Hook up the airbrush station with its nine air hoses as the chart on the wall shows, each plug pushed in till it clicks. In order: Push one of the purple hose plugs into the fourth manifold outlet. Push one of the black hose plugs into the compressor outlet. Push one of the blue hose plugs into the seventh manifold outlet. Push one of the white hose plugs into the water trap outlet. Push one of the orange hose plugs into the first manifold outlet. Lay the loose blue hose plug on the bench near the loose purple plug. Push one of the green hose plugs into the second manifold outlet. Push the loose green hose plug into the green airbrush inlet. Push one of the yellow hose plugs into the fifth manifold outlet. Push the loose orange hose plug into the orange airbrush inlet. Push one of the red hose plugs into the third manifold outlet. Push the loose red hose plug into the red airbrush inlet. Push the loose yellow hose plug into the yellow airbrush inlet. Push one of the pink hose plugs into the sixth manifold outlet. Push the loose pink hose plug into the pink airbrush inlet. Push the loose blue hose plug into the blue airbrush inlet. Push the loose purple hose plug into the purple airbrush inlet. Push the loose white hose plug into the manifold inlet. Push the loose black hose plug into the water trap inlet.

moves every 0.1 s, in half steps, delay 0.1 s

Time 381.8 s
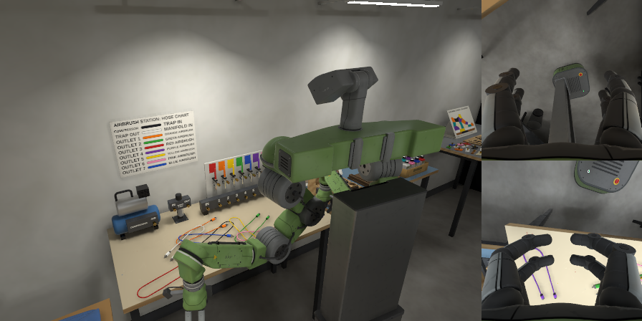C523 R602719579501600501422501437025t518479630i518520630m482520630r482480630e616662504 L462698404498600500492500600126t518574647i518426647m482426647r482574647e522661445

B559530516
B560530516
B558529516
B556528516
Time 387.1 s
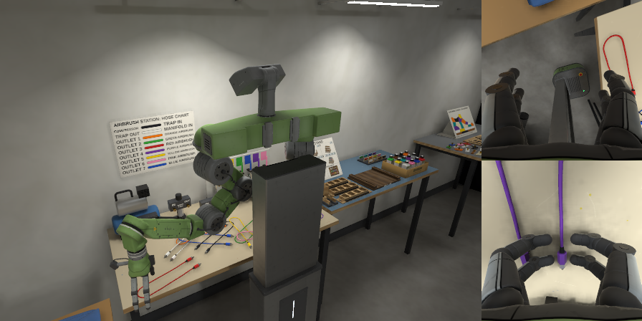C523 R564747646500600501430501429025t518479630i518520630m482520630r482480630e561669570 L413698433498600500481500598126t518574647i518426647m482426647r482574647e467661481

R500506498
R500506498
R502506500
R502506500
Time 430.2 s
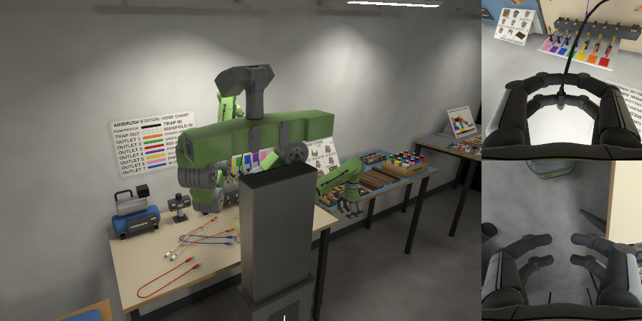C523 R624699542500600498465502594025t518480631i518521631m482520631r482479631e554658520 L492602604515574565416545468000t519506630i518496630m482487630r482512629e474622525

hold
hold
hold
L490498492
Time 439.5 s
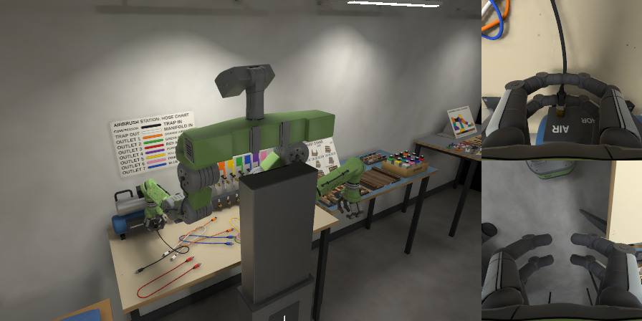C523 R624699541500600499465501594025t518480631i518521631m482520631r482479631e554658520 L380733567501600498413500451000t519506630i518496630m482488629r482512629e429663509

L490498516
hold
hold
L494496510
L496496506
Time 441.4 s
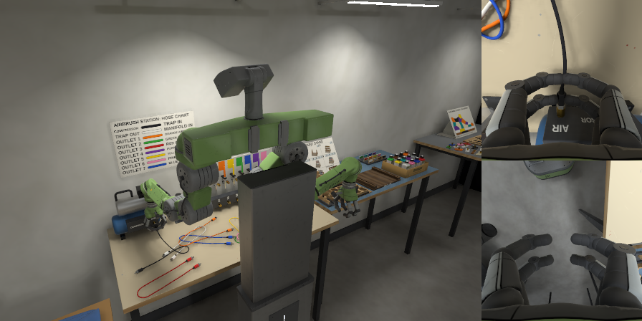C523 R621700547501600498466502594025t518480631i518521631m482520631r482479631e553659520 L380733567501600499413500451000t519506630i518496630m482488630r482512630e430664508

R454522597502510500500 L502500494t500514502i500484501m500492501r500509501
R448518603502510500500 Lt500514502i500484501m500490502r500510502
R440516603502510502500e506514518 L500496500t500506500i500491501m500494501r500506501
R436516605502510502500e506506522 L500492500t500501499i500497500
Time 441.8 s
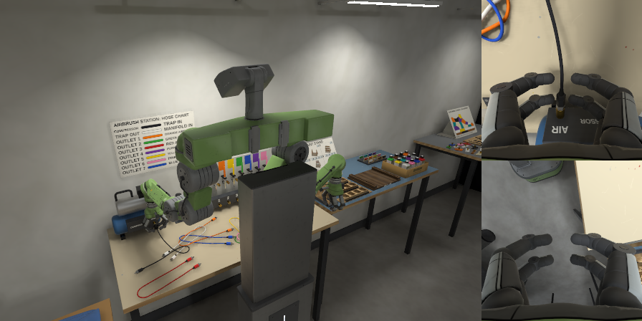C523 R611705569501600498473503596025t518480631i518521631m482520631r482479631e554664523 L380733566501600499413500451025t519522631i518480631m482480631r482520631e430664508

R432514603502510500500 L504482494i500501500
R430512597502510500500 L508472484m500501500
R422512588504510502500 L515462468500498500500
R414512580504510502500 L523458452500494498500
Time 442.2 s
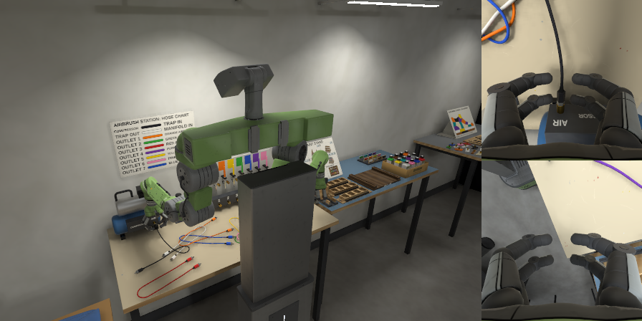C523 R596708591501600497481503598025t518480631i518521631m482520631r482479631e556666529 L381729565500600499413500450026t519521630i518479631m482479630r482521631e431664506

R405510570502510500500 L523462430500488498500
R399510558502510500500 L516468412500480500500
R389510544502510502500 L500470398498474498500
R383512532502510502500 L486470390498470498500
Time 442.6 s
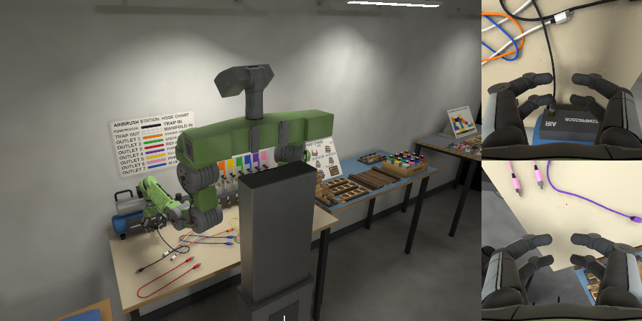C523 R575711606501600497488503599025t518480631i518521631m482520631r482479631e554669535 L385721549500600500419500441025t519521630i518480631m482480630r482521631e438666495

R382514518502510502500 L476470388498468498500
R378514508502510502500e476516498 L472470385498468498500
R378516498502510502500e476514494 L470468385498470500500
R382516490502510502500e476516492 L472470385498470500500
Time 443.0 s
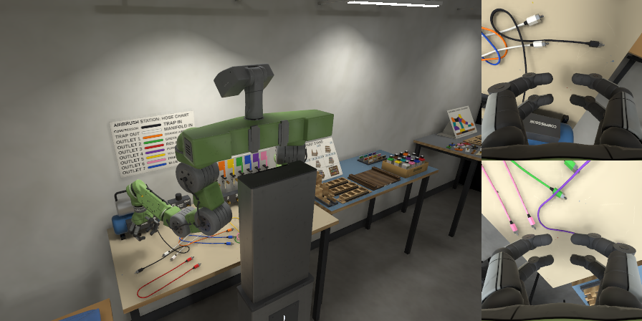C523 R549714610501600498496502600025t518480631i518521631m482520631r482479631e549673537 L380714525501600500435500424025t519521630i518480631m482480630r482521631e443665483

R384518480502510502500e478516488 L474470387498468498500
R385520472500510502500e480516488 L474470387498468498500
R391522470500510502500 L472472385498468500500
R401522472500508502500 L472472385498468500500
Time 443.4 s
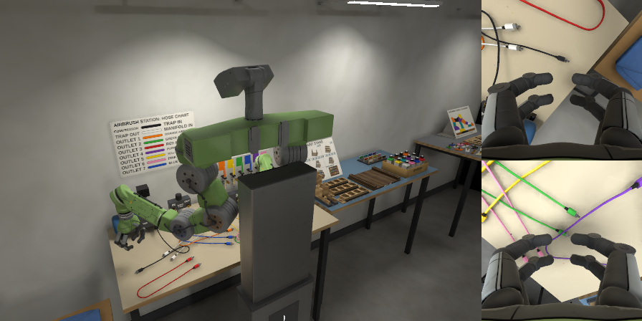C523 R524718605501600498503502600025t518480631i518521631m482520631r482479631e544676535 L374708501501600500454501411025t519521630i518480631m482480630r482521631e445663476

R424518477500506502500 L478474386498470500500
R450512483500504502500 L488474386498470500500
R478506492 L512476390498468500500
R496500496 L536476397498468500500
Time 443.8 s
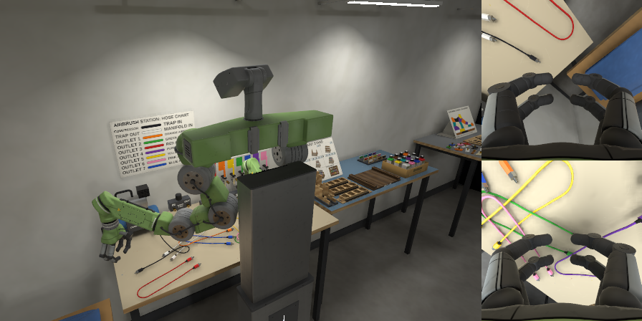C523 R509722601501600498507502600025t518480631i518521631m482520631r482479631e540679534 L370702477501600501476501403025t519521630i518480631m482480630r482521631e444660472

Re500498500 L554476405498470500500e538500487
L560478415498472500500e540502493
L549484437498480498500e532498497
L533488461498486498500
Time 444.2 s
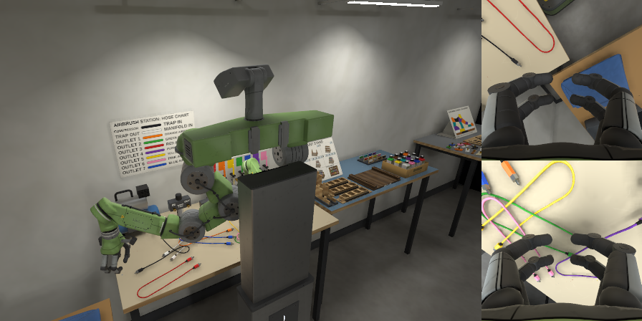C523 R509722601500600498507502600025t518480631i518521631m482520631r482479631e540678534 L381697457501600501498501400025t519521630i518480631m482480630r482521631e454659468

L516494478
R500500500 L504498492
hold
hold
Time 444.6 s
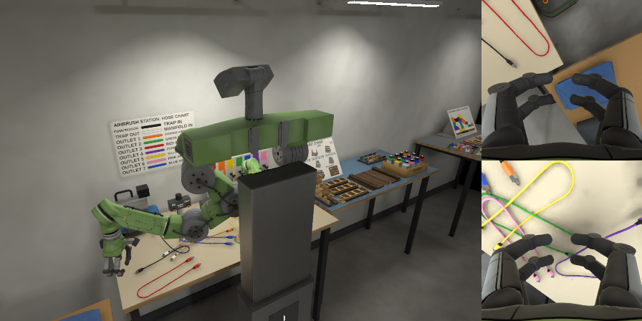C523 R509722601500600498507502600025t518480631i518521631m482520631r482479631e540678534 L383696454501600500501500400025t519521630i518480631m482480630r482521631e455658468

hold
hold
R504498500 L504500500
R504498500 L504500500
L504500500
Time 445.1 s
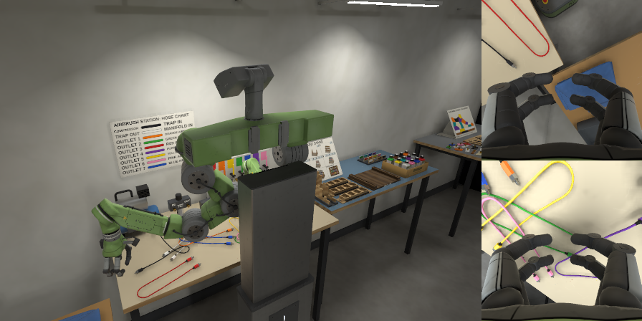C523 R509722601500600498507502600025t518480631i518521631m482520631r482479631e540678534 L383696455502600500501500400025t519521630i518480631m482480630r482521631e455658469

hold
hold
hold
B499503500
B495511500
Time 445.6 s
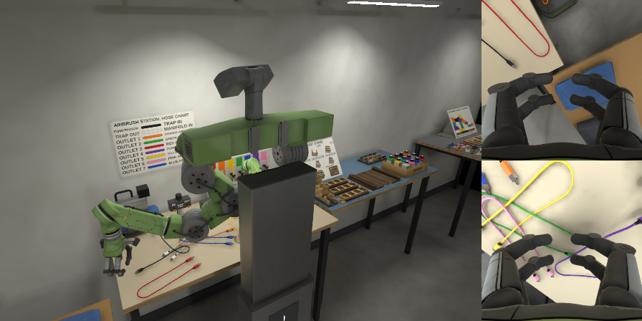C523 R509722601500600498507502600025t518480631i518521631m482520631r482479631e540678534 L383696455502600500501500400025t519521630i518480631m482480630r482521631e455658469

B489522500
R498496492502502500500 B484533500
B479543500
B475551500
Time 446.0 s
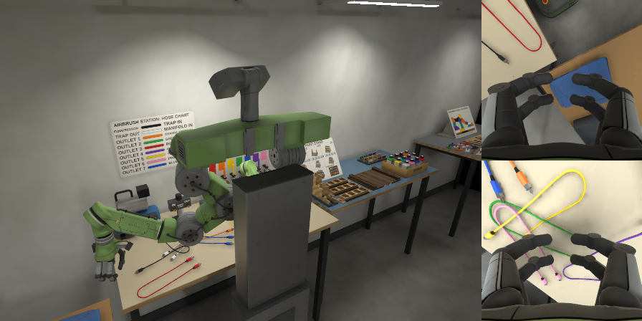C523 R503722593499600498508502600025t518480631i518521631m482520631r482479631e535679526 L377696446501600499501499400025t519521630i518480631m482480630r482521631e450658461

B473555500
B473556500
B473554500
B475550500
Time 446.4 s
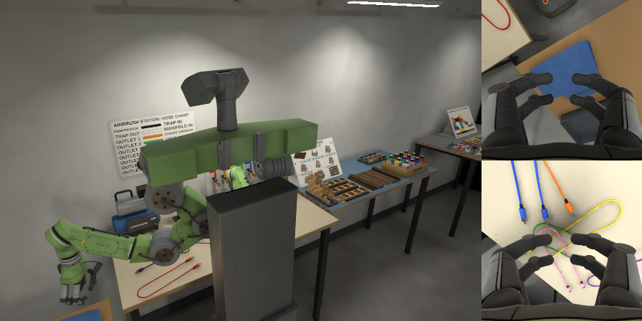C523 R487722569500600499508501600025t518480631i518521631m482520631r482479631e520679505 L361697422502600500501500400025t519521630i518480631m482480630r482521631e435658440

B478544500
L506496502 B483535500
B487525500
B493514500
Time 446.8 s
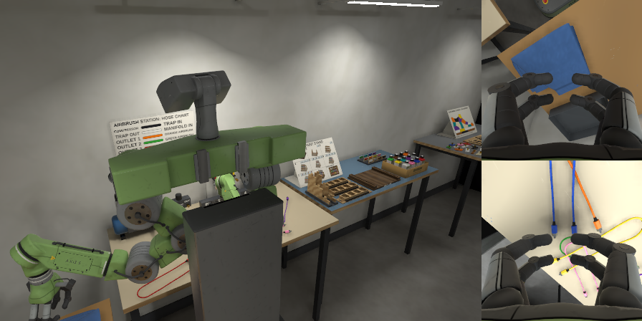C523 R476721553500600499508501600025t518480631i518521631m482520631r482479631e508679487 L350697406502600500501500400025t519521630i518480631m482480630r482521631e423658422

hold
hold
hold
hold
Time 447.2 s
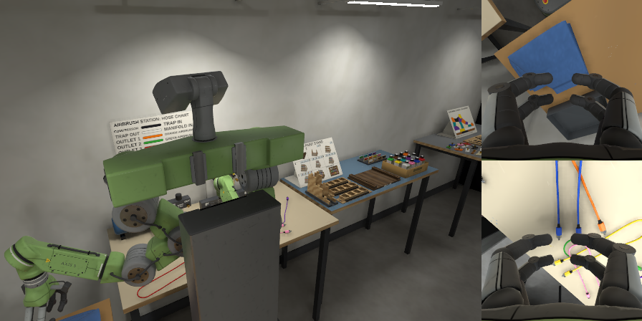C523 R475722552500600498508502600025t518480631i518521631m482520631r482479631e506679484 L349696405501600500501500400025t519521630i518480631m482480630r482521631e421658419

hold
hold
hold
hold
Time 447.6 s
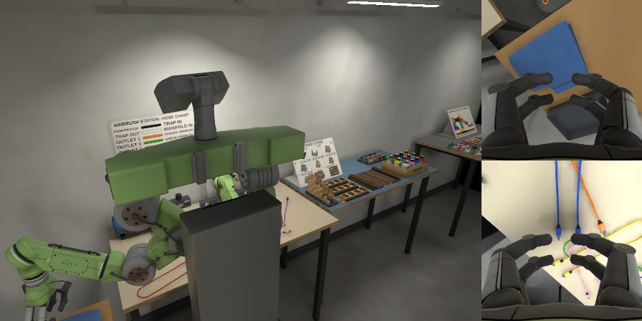C523 R475722551500600498508502600025t518480631i518521631m482520631r482479631e506679484 L349697404502600500501500400025t519521630i518480631m482480630r482521631e421658419

hold
hold
R502514498
R498528496
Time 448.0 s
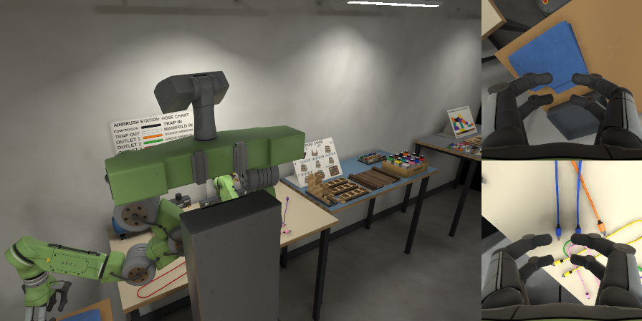C523 R475722552500600498508502600025t518480631i518521631m482520631r482479631e506679484 L349696405502600500501500400025t519521630i518480631m482480630r482521631e421658419

R496548492
R496562492
R496556494
R496538496
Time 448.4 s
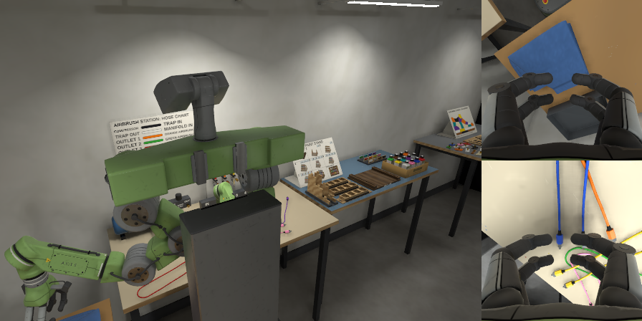C523 R474734550500600498508502600025t518480631i518521631m482520631r482479631e507682483 L349696405502600500501500400025t519521630i518480631m482480630r482521631e421658419

R498518498
R502506496
hold
R502498498
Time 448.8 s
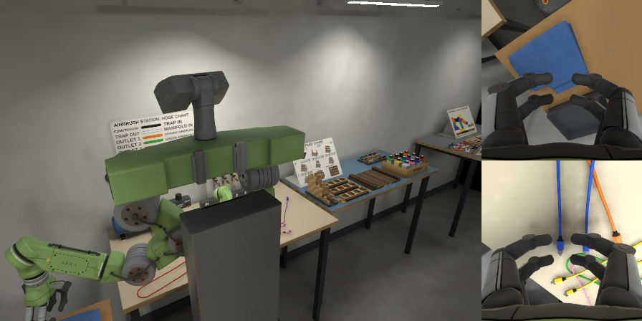C523 R473737550500600498508502600025t518480631i518521631m482520631r482479631e507683482 L349696405502600500501500400025t519521630i518480631m482480630r482521631e421658419

hold
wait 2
R500500498
hold
hold
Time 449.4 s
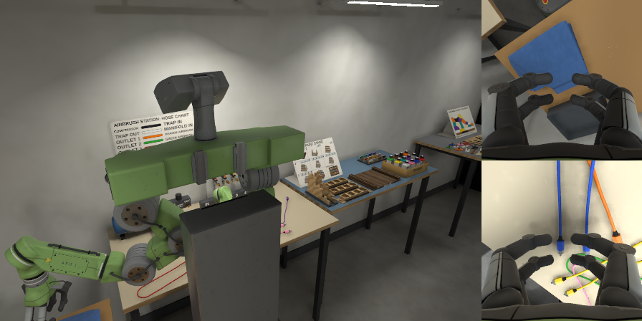C523 R473737550500600498508502600025t518480631i518521631m482520631r482479631e507684482 L349696405502600500501500400025t519521630i518480631m482480630r482521631e421658419

hold
R500508498
R498518496500498500500
R498530496
R500536496502498502500
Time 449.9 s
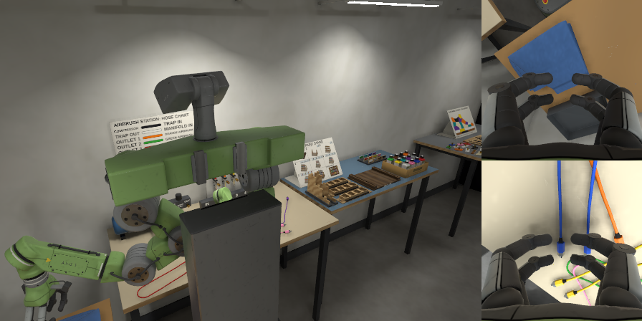C523 R473739550500600498507502600025t518480631i518521631m482520631r482479631e507684481 L349696405502600500501500400025t519521630i518480631m482480630r482521631e421658419

R500536496502498502500
R502530498t500502500i500497500m500497500r500503500
R502520498t500504500i500495500m500495500r500505500
R502510498t500504500i500495500m500495500r500505500
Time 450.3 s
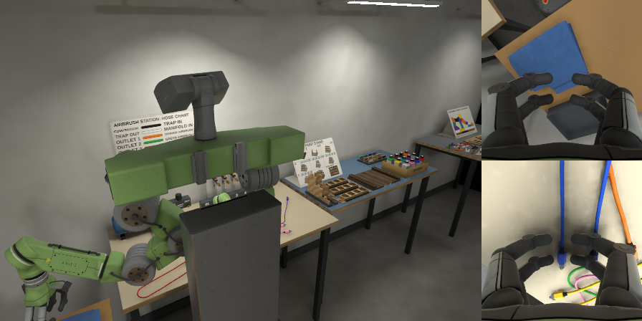C523 R472747549500600499506501600024t518480631i518520631m482520631r482480631e507685481 L349696405502600500501500400025t519521630i518480631m482480630r482521631e421658419

Rt500504500i500495500m500495500r500505500
R502502498t500503500i500495500m500495500r500505500
Rt500503500i500495500m500495500r500505500
Rt500503500i500495500m500501500r500500501
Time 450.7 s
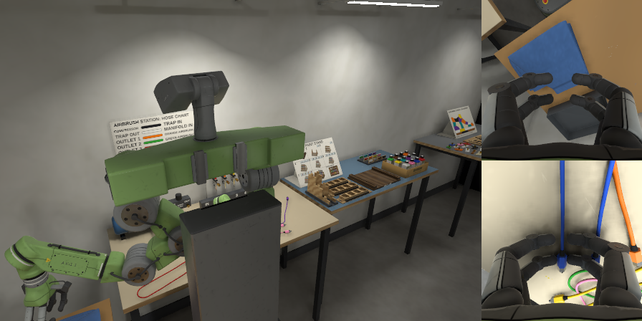C523 R472748549499600499506501600013t518485631i518514631m482515631r482485630e507685480 L349696405502600500501500400025t519521630i518480631m482480630r482521631e421658419

Rt500504500i500495500m500501500r500499500
Rt500504500i500495500
Rt500504500i500495500
Rt500504500i500495500
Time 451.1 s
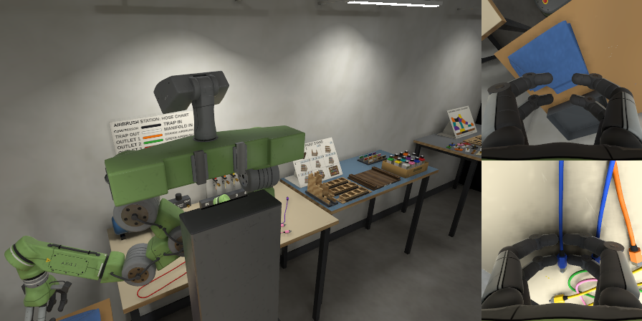C523 R472748549499600499506501600004t518489631i518509631m482515630r482485630e507685480 L349696405502600500501500400025t519521630i518480631m482480630r482521631e421658419

Rt500504500i500495500
Ri500494499
R502502498t500503497i500493496m500494497r500506497
R502500498t500510492i500483488m500483491r500517491
R502494498t500516487i500475479m500475483r500525483
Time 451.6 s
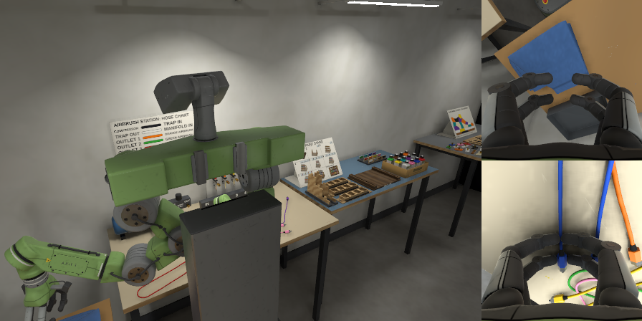C523 R472748549499600499506501600000t518491632i518507632m482515630r482485630e507686480 L349696405502600500501500400025t519521630i518480631m482480630r482521631e421658419

R502486500t500518486i500474478m500475482r500525482
R502480498t500517488i500475480m500477484r500523484
R502474498r500524484
R502472498t500517487i500474479m500476483r500525483
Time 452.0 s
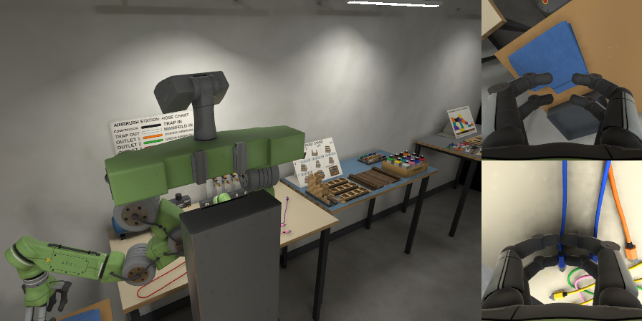C523 R472746549499600499506501600000t518492630i518506630m482511629r482487629e507685480 L349696405502600500501500400025t519521630i518480631m482480630r482521631e421658419

R502476500
R502486500
hold
hold
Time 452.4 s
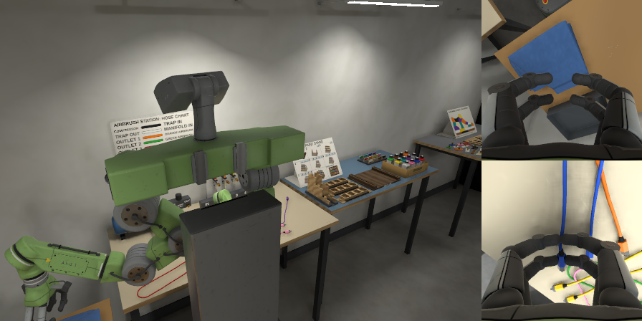C523 R472741549499600499506501600000t518492630i518506630m482511629r482487629e507685480 L349696405502600500501500400025t519521630i518480631m482480630r482521631e421658419

hold
R504486492
R508470486
R514450476
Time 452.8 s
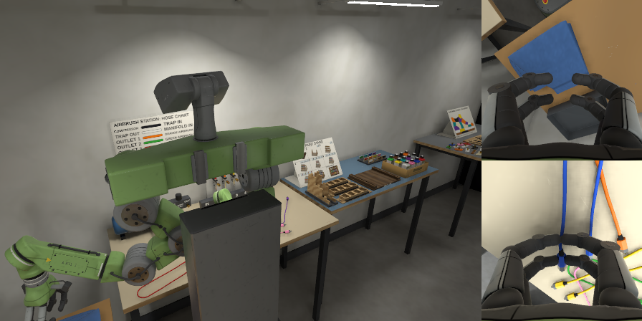C523 R473738548499600499506501600000t518492630i518506630m482511629r482487629e508684479 L349696405502600500501500400025t519521630i518480631m482480630r482521631e421658419

R519436472
R516444476
R512462484498500498500
R506482492
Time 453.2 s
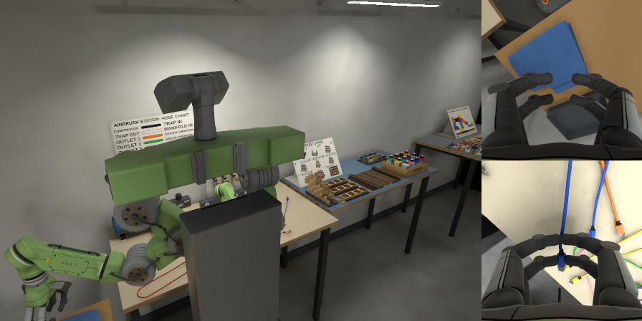C523 R476728544499600500506501600000t518492630i518506630m482511629r482487629e509683476 L349696405502600500501500400025t519521630i518480631m482480630r482521631e421658419

R502494498
hold
hold
R502498498
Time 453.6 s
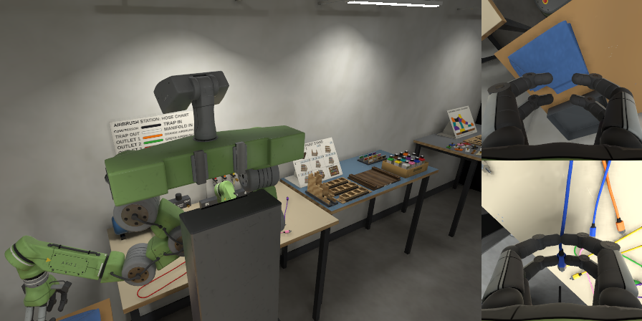C523 R476726543500600499506501600000t518492630i518506630m482511629r482487629e509682476 L349696405502600500501500400025t519521630i518480631m482480630r482521631e421658419

hold
hold
B501499500
B503497500
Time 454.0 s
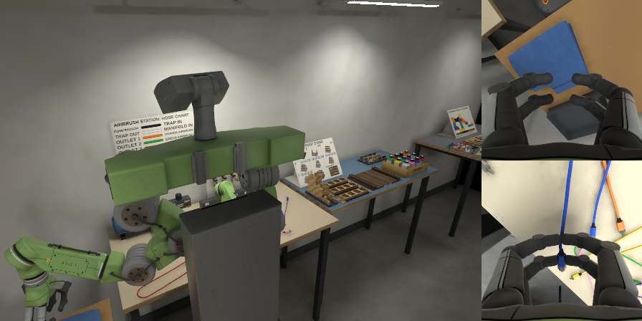C523 R476726543500600499506501600000t518492630i518506630m482511629r482487629e509682476 L349696405502600500501500400025t519521630i518480631m482480630r482521631e421658419

B504495500
B505495500
B505494500
B506493500
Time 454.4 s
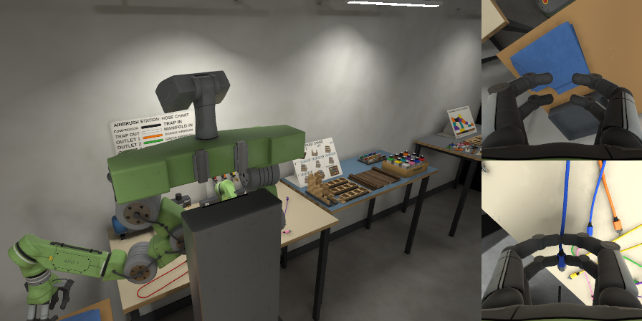C523 R477726546500600499506501600000t518492630i518506630m482511629r482487629e510682478 L350696407502600500501500400025t519521630i518480631m482480630r482521631e421658421

B506493500
B507493500
B507493500
B507492500
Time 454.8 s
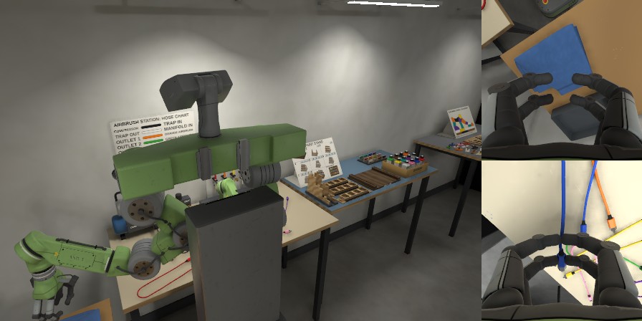C523 R479726550500600499506501600000t518493630i518506630m482511629r482487629e512682483 L351696412502600500501500400025t519521630i518480631m482480630r482521631e423658426

B507492500
B506493500
B505494500
B505495500
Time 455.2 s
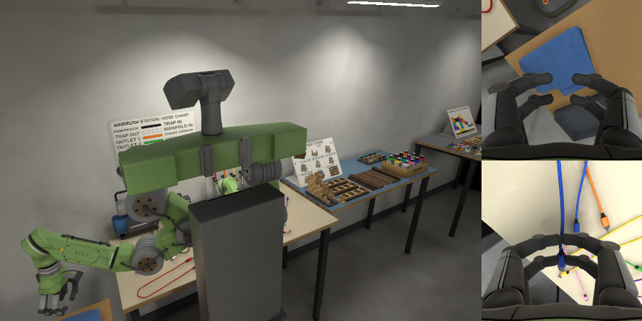C523 R480726554500600498506502600000t518493630i518506630m482511629r482487629e513682486 L353696415502600500501500400025t519521630i518480631m482480630r482521631e424658429

B505495500
B503496500
B502498500
hold
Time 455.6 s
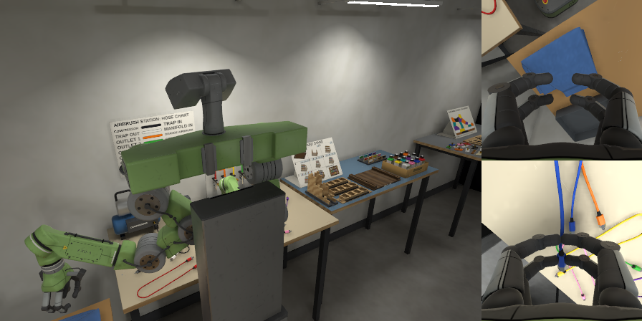C523 R481726556500600498506502600000t518493630i518506630m482511629r482487629e514682489 L353696418502600500501500400025t519521630i518480631m482480630r482521631e425658431

B501499500
hold
B502498500
B503496500
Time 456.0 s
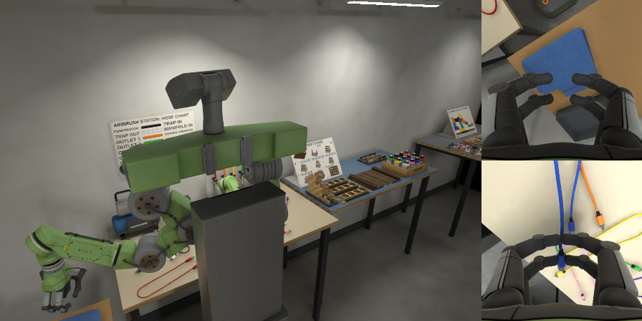C523 R481726556500600499506501600000t518493630i518506630m482511629r482487629e514682489 L353696418502600500501500400025t519521630i518480631m482480630r482521631e425658432

B505495500
B505494500
B506494500
B506493500
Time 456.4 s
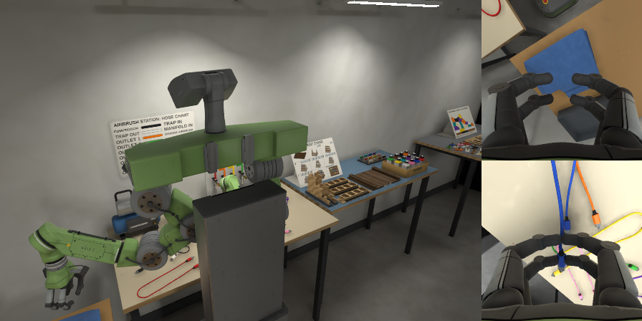C523 R482726559500600499506501600000t518493630i518506630m482511629r482487629e515682492 L354696421502600500501500400025t519521630i518480631m482480630r482521631e426658434

B507493500
B507492500
B507492500
B506493500
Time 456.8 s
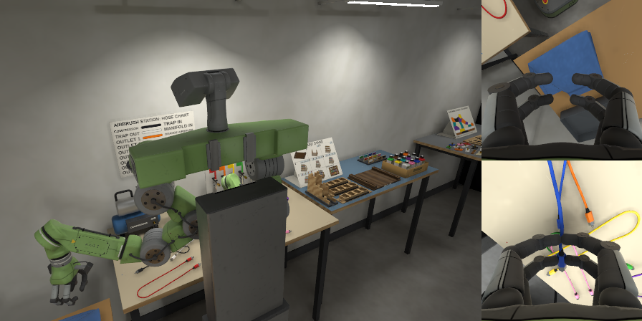C523 R483726564500600499506501600000t518493630i518506630m482511629r482487629e516682497 L356696426502600500501500400025t519521630i518480631m482480630r482521631e428658440

B506493500
B506494500
B505494500
B504495500
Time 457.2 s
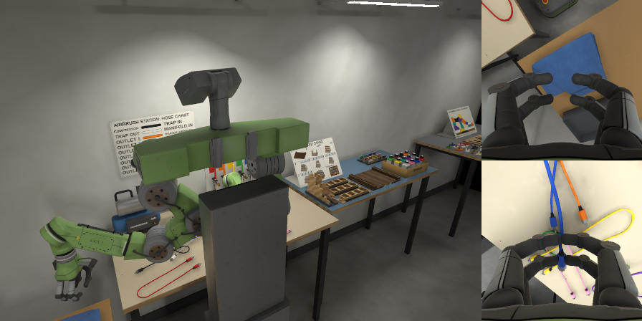C523 R485726568500600498506502600000t518493630i518506630m482511629r482487629e518682501 L357696429502600500501500400025t519521630i518480631m482480630r482521631e429658443

B503496500
B503498500
hold
hold
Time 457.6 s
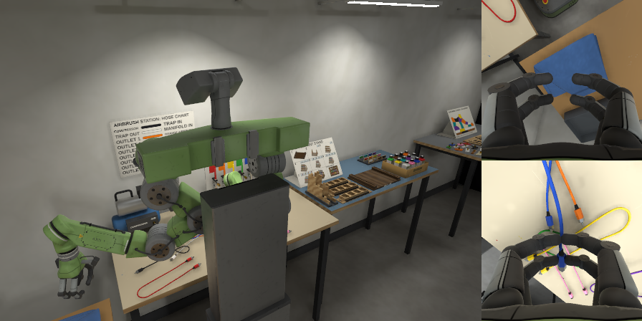C523 R485726569500600499506501600000t518493630i518506630m482511629r482487629e518682502 L358696431501600500501500400025t519521630i518480631m482480630r482521631e429658444

B501499500
B502497500
B503496500
B504495500
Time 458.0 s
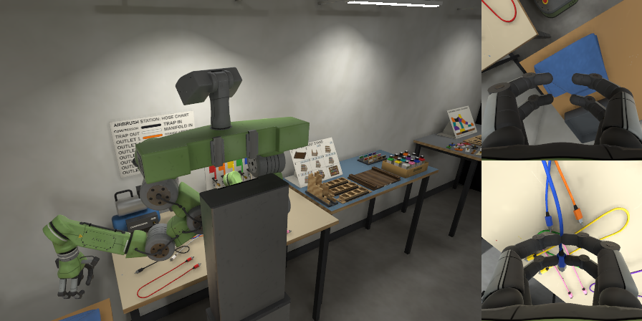C523 R485726570500600499506501600000t518493630i518506630m482511629r482487629e518682503 L358697431502600500501500400025t519521630i518480631m482480630r482521631e430658445

B505494500
B506494500
B507493500
B507493500
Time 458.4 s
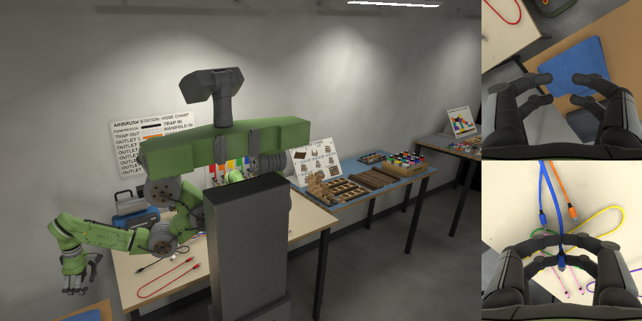C523 R487726573500600499506501600000t518493630i518506630m482511629r482487629e519682506 L359696435501600500501500400025t519521630i518480631m482480630r482521631e431658448

B507492500
B507492500
B506493500
B506493500
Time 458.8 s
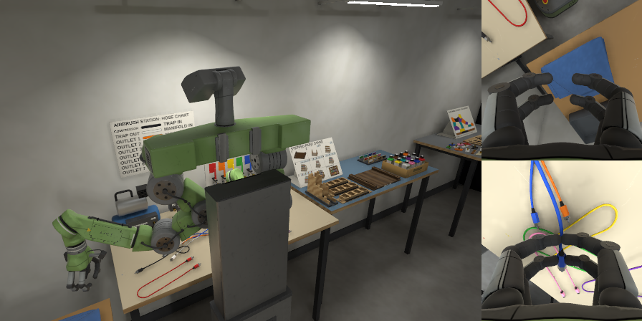C523 R488726578500600499506501600000t518493630i518506630m482511629r482487629e521682510 L360696439502600500501500400025t519521630i518480631m482480630r482521631e432658453

B506493500
B505494500
B504496500
B504497500
